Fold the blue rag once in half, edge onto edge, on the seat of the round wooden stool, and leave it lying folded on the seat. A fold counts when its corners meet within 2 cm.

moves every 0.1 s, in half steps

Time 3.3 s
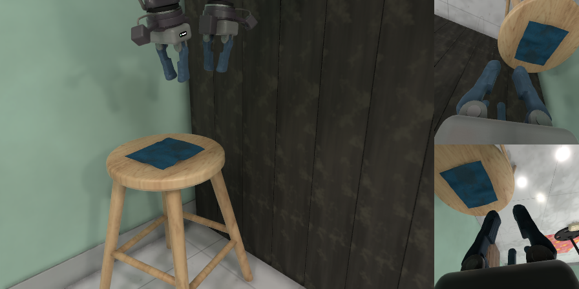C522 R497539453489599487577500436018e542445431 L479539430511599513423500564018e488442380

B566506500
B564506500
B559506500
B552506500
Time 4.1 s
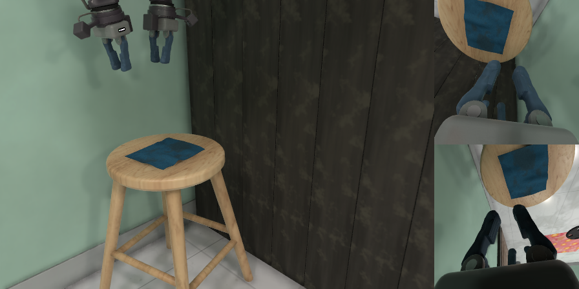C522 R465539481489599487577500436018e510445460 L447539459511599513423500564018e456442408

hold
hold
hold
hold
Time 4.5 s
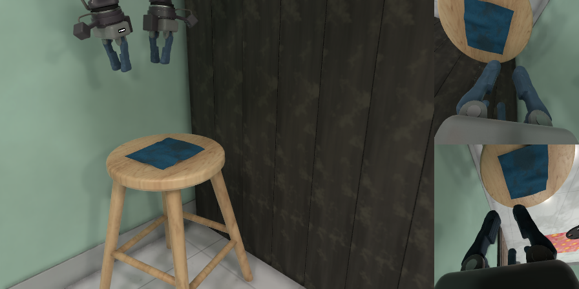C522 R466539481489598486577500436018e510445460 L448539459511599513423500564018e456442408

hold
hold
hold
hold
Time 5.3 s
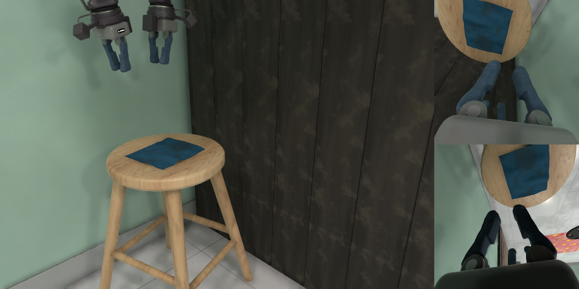C522 R465540481489599487577500436018e510446460 L447540459511599513423500564018e456443408

R500542500e500542500 L500542500e500542500
R500554500e502554500 L500554500e500554500
R500564500e502566501 L500564500e500566500
R500562500e502562500 L500562500e500562500
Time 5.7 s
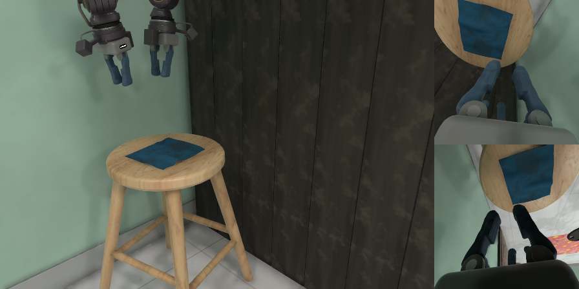C522 R465549481489599486577500436018e510455460 L447549459511599513423500564018e456452408

R500558500e500558500 L500558500e500558500
R500558500e500556500 L500558500e500556500
R500556500e500556500 L500556500e500556500
R500554500e500554500 L500554500e500554500
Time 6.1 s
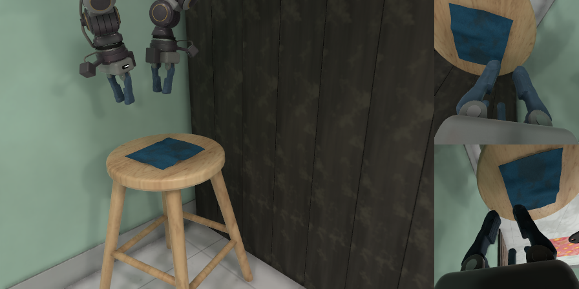C522 R465559481489599486577500436018e510466460 L447559459511599513423500564018e456462408

R500552500e500552500 L500552500e500552500
R500552500e500552500 L500552500e500552500
R500550500e500550500 L500550500e500550500
R500550500e500550500 L500550500e500550500
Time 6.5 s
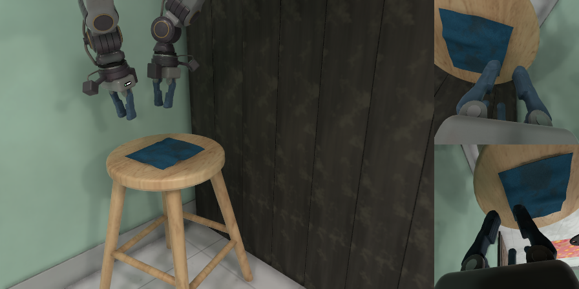C522 R465569481489599486577500436018e510475460 L447569459511599513423500564018e456471408

R500550500e500550500 L500550500e500550500
R500548500e500550500 L500548500e500548500
R500544500e500544500 L500544500e500544500
R500544500e500542500 L500542500e500542500
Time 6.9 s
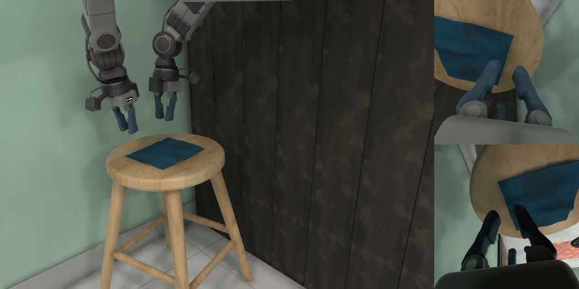C522 R465577481489598486577500436018e510484460 L447577459511599513423500564018e456480408

R500542500e498540499 L500542500e500542500
R500536500e496534499 L500536500e500534502
R500522500 L500524500
hold
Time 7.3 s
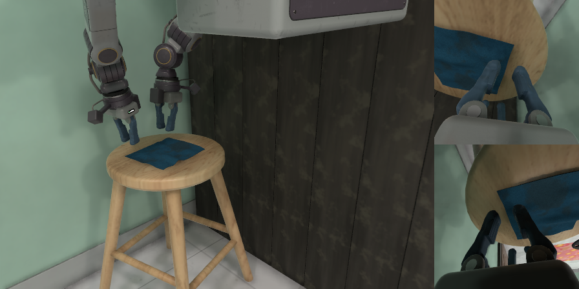C522 R465584481489598487577500436018e510490460 L447583459511599513423500563018e456486408

hold
hold
hold
hold
R499518496500498500500 L503518497500498500500
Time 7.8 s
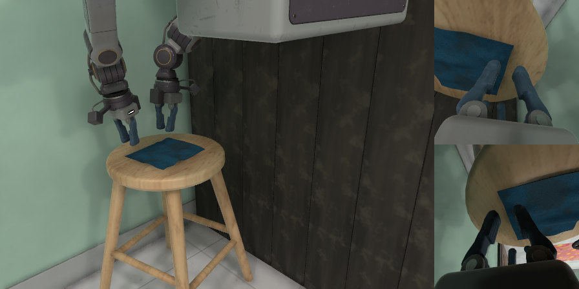C522 R465584481489598487577500436018e510490460 L447584459511599513423500564018e456486408

R499534494500496500500 L505534495
R499540494 L504540493500498500500
R501534496 L503534495
R500526498 L501524498
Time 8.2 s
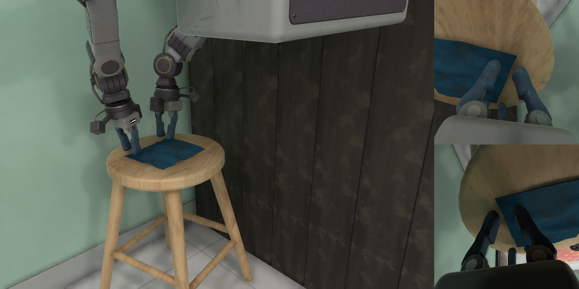C522 R465589480490598486578499438018e511497460 L448590458511599513422500563018e456492408

R500520500500500502494 L500518500500498500495
R500512500 L502512500
R505512497500500500490 L503510497500500500491
R507512494 L507508494
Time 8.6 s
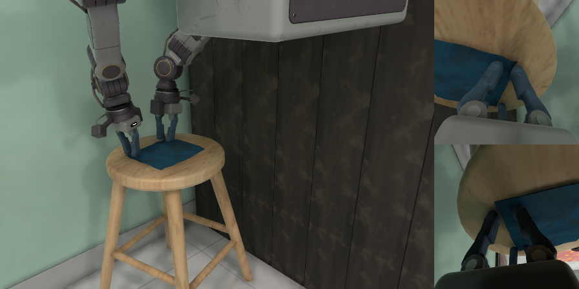C522 R465591480489598486578500438018e512498460 L448591458511599513422501562008e456494407

R509512494500500500489 L506508492502500501497
R512512491 L508508492
R514514490 L510508491500500500500
R512512491500500500492
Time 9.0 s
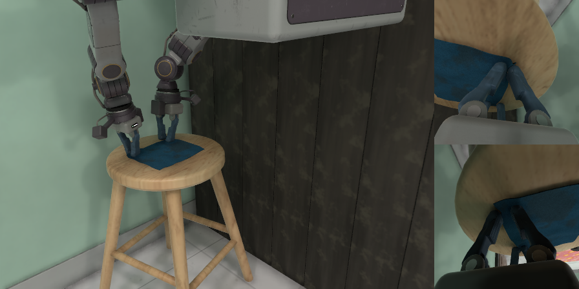C522 R466591480489598486578499438010e511497460 L449591457511598514422500562002e457492408

R507512496502500500495
R503510497
hold
hold
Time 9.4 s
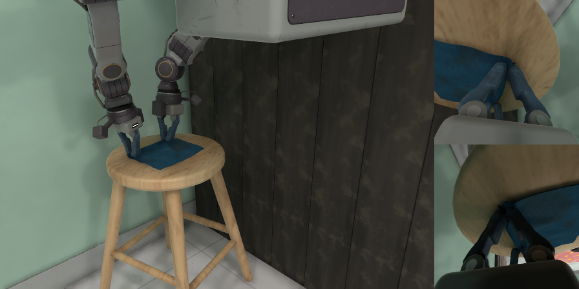C522 R466591479490599486578499438001e511496459 L449591457511599514422500562002e457492408

hold
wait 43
R505506495500500502500 L507504494500500500500
R508486492503500505500 L510486491503500503500
R515464488506500509500 L517464485506500507500e495438505
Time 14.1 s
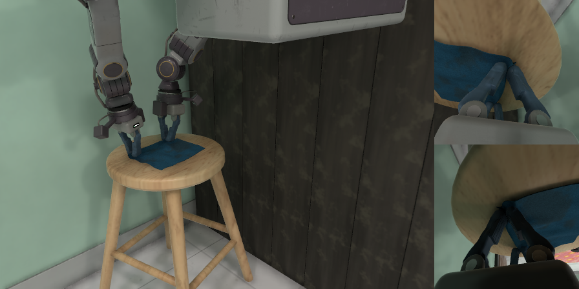C522 R467590479488599487578501438001e510495459 L450590456510598514422499562002e457491408

R524446481509502512500e474396480 L524446479509500510500e492412502
R533442475509502512500 L530444474509500512500
R542452464509500512500e495402487 L541454465509500512500e492426492
R555466455509500510500e505416495 L551466458509500512500e489444488
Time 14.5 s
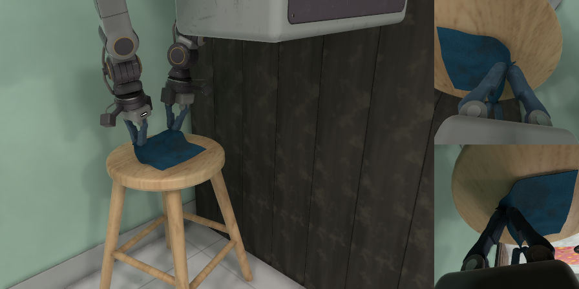C522 R473581474480598493577512437000e506477455 L455581451503598521422489561002e456476408

R557482450509498510500e514436507 L556482453509502512500e482468488
R554494453509498510500e515458511 L553494457507502513500e483488492
R537500468e511480512 L536500470
hold
